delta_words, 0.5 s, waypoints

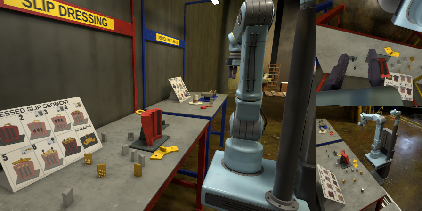R 400 70 1027, -4 100 0, 3 0 -100, 40. Base. Camera 440, 0 22 98, 100 0 0

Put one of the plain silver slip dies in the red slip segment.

R left 122 down 55 near 65 tipnear 1 ccw 33 tipleft 3 B500500500
